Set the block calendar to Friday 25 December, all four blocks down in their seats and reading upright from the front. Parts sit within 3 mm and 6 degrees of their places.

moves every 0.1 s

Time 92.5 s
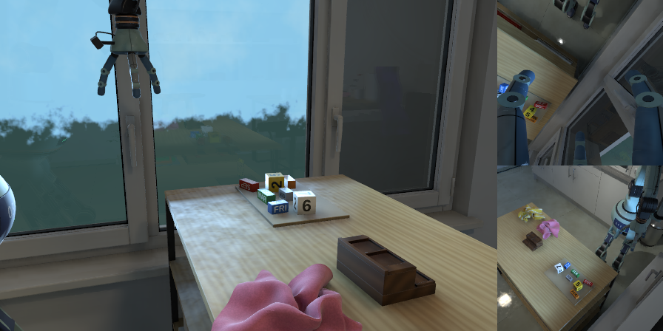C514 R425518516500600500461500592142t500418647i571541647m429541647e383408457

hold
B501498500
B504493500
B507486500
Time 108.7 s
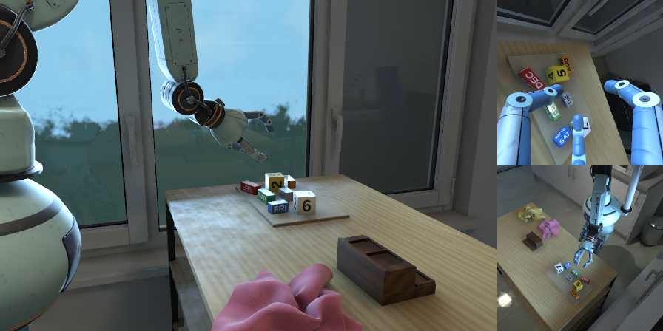C514 R507552503566556550574462445067t500463646i543525647m466516646e454435449

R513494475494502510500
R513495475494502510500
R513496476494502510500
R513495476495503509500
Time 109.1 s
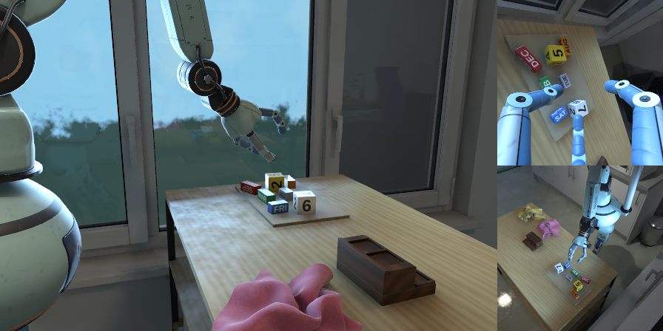C514 R512550492558569543578469445067t500463646i543525647m466516646e455428439

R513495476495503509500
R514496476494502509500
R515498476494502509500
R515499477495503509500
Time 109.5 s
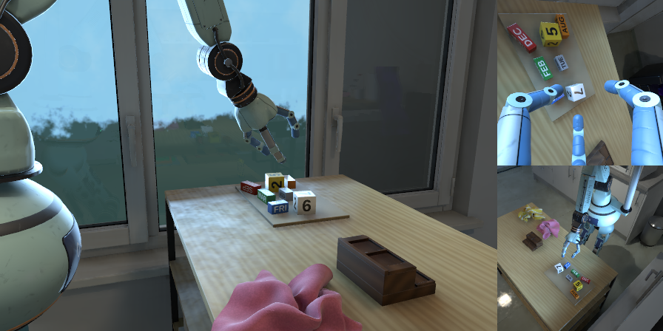C514 R518549481549579536580475445067t500463646i543525647m466516646e456424431

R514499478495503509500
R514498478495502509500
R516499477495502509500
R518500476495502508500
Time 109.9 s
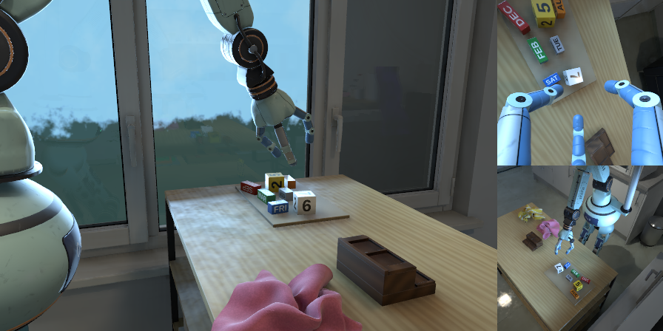C514 R524548471539588528581482444067t500463646i543525647m466516646e458423425

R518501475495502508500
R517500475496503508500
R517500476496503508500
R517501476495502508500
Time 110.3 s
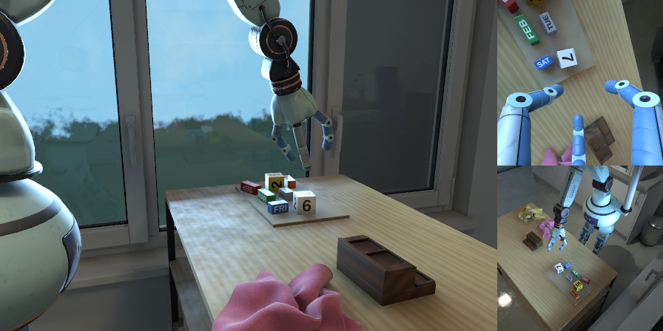C514 R531549461529593521581488442067t500463646i543525647m466516646e462424422

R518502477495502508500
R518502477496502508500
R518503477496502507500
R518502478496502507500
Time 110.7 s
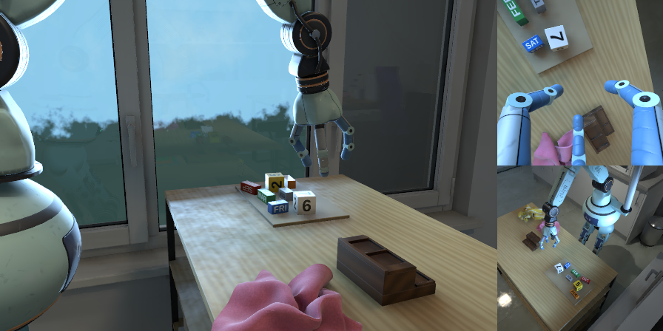C514 R539550450518597515580494440067t500463646i543525647m466516646e468428419

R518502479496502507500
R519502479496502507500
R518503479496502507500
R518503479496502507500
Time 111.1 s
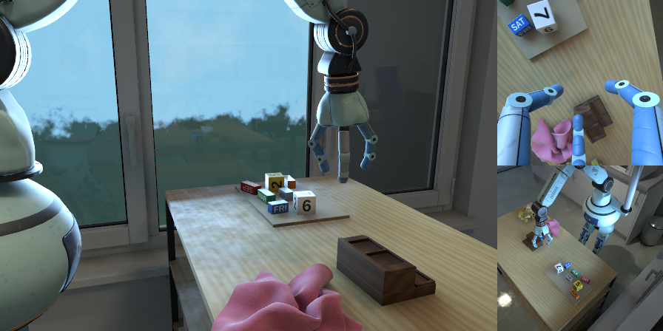C514 R546551441508599509579499438067t500463646i543525647m466516646e475434416

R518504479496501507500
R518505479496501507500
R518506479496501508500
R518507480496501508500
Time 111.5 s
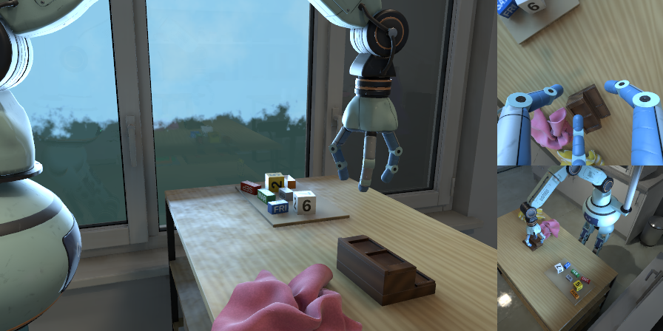C514 R554553431496600503577505437067t500463646i543525647m466516646e483442414

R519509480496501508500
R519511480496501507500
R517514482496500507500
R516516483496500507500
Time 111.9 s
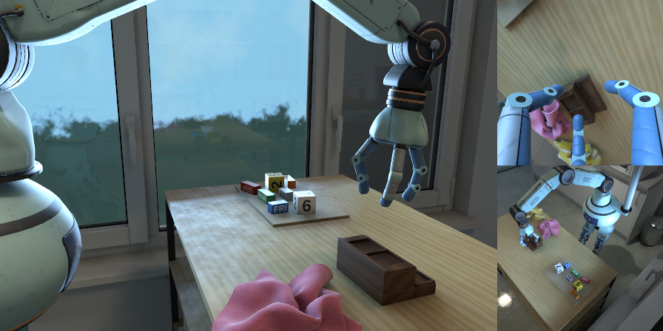C514 R561558423484599498576511436067t500463646i543525647m466516646e492457411

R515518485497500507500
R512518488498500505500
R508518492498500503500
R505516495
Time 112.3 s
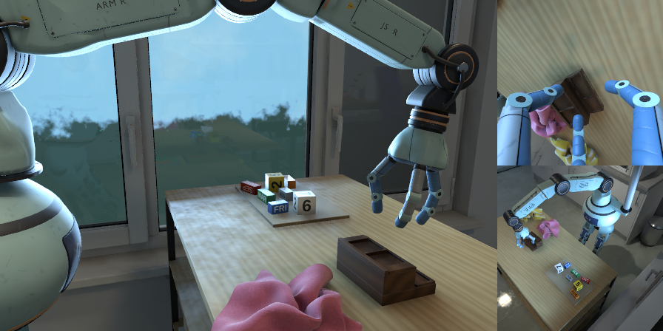C514 R565566418477597495575514435067t500463646i543525647m466516646e499473410

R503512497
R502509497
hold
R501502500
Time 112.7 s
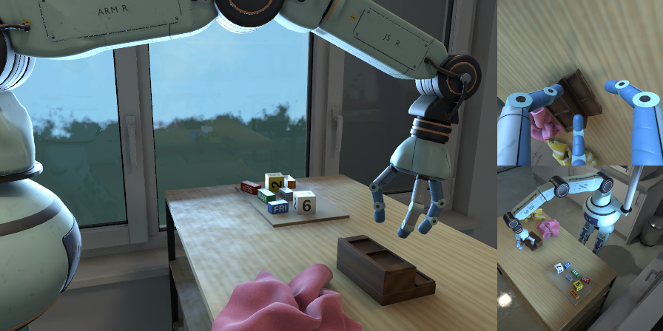C514 R566569417478597495575514435067t500463646i543525647m466516646e500477409

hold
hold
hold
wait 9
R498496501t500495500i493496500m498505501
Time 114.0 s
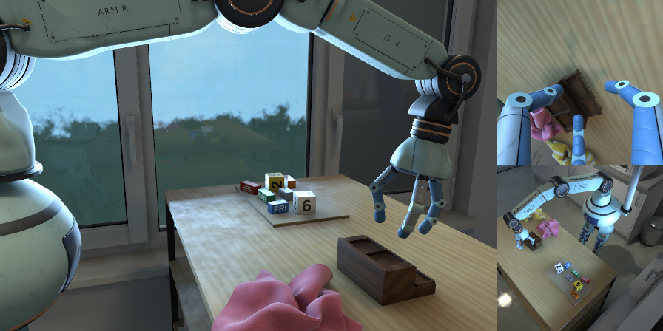C514 R566569417478597495575514435067t500462646i543525647m466516646e500478409

R497492502
R495488505t500496500
R493485507502500499500
R490482510504500497500
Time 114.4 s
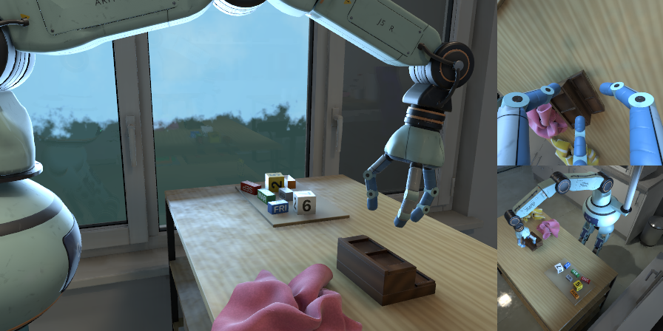C514 R564563420479598496575514436067t500458646i537521647m464520647e498471410

R486481513506501496500
R483481518508503494500
R481482521509504493500
R480485522509503493500
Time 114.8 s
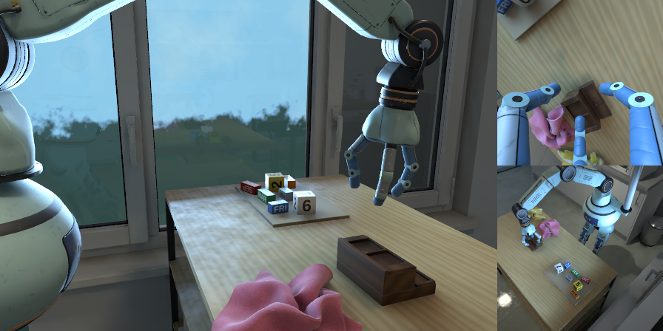C514 R556555428489599508574514434067t500458646i537521647m464521647e490452410

R479488523508503493500
R478490524507504492500
R478491525507504492500
R478493526506503493500
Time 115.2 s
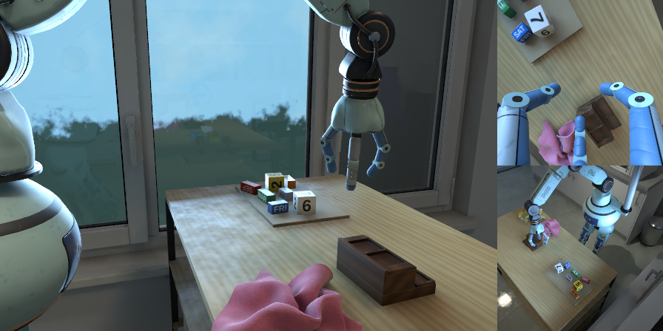C514 R547551439502598519572512432067t500458646i537521647m464521647e480438412

R479495525505503493500
R479497526505502492500
R479497526505502492500
R480497526504503492500
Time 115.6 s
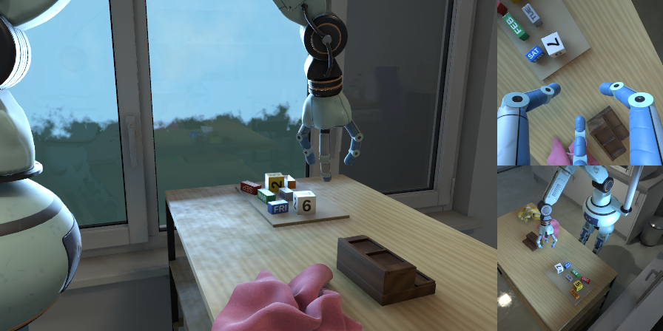C514 R539550451514596525570508429067t500458646i537521647m464521647e472430415

R481497527503503491500
R481498527503502491500
R481498527503502491500
R482498528503502490500
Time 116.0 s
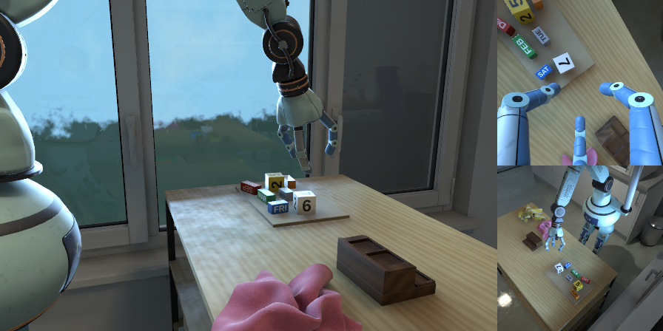C514 R531549463528592528568501427067t500458646i537521647m464521647e464425420

R482499530502501490500
R483500531501501490500
R484500531501501489500
R485500531501501489500
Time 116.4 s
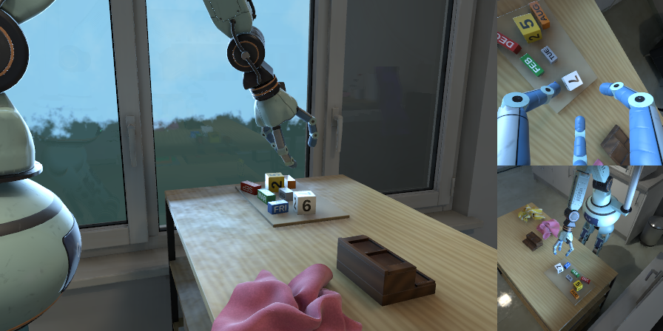C514 R524549476543585529566491426067t500458646i537521647m464521647e459424427

R485500531501501490500
R486500532500501489500
R487501532500501489500
R487502532500501489500
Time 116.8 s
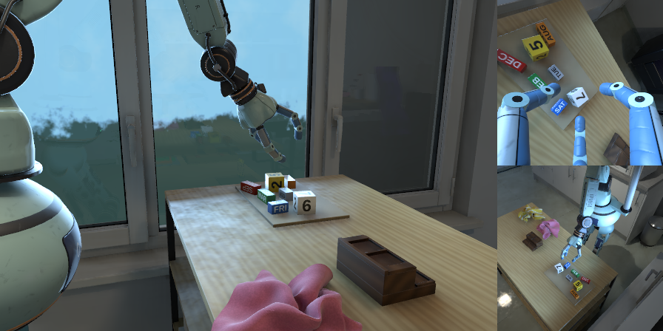C514 R519549490557577528563481425067t500458646i537521647m464521647e455426436

R488503532500502489500
R489505533500502489500
R491506534500502488500
R492508533499503487500
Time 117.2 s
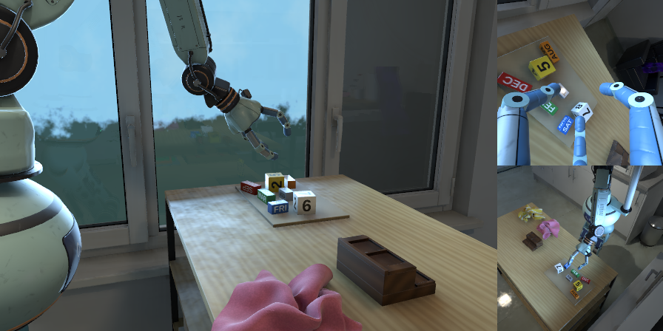C514 R515551504570567525556470423067t500458646i537521647m464521647e452432448

R492511532499504487500
R491514531500504487500
R491516529500505487500
R493519525499505488500
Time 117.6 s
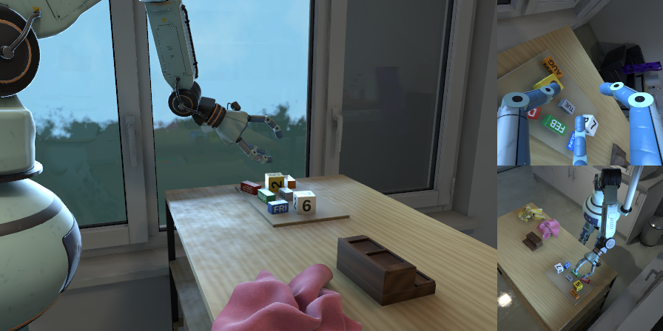C514 R512557517583552519544459420067t500458646i537521647m464521647e448446463

R495521521499504490500
R498519515
R500517510
R501514506
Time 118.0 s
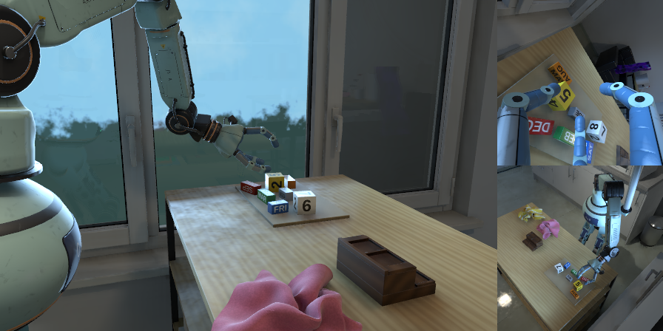C514 R512564523587547516539456419067t500458646i537521647m464521647e446458472

R500510504500500500500
R500505502
hold
hold
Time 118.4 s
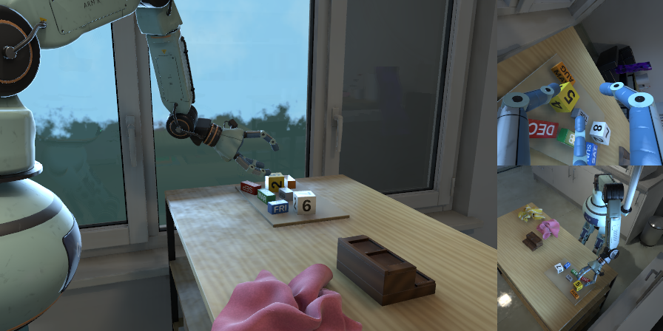C514 R512566524587547516538456419067t500458646i537521647m464521647e446461473

R500501500
R501503501499500500500
R503504501
R504505501498500499500
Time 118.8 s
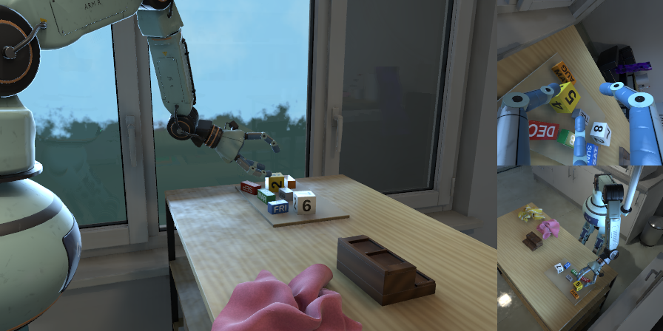C514 R512568524587547515538455419067t500458646i537521647m464521647e447462473

R505506502498500499500
R506507502498500499500
R505509502498500500500
R504511503498500500500
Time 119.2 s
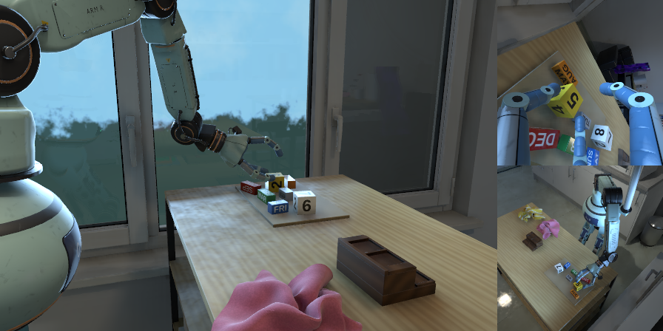C514 R515571525587547513538452421067t500458646i537521647m464521647e448466474

R503511502
R502509501499500499500
R502507500
R501507500
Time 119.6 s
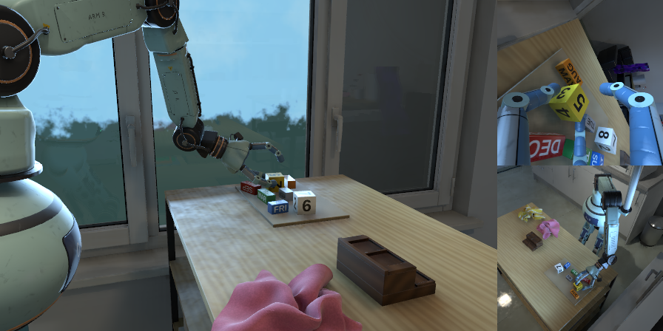C514 R516575525588546513537450422067t500458646i537521647m464521647e448471476

R501506500
R500504500
R500502500
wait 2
Rt500505500i495498500m505497500
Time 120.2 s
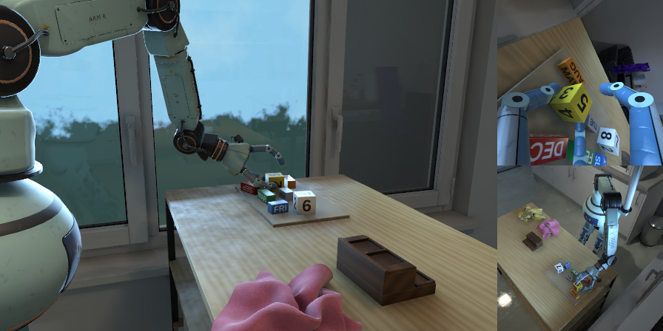C514 R516577525588546513537450422067t500458646i537521647m464521647e449472476

hold
Rt500505500i495498500
Rt500505500i495497500m505497500
Rt500505500i495497500m505497500
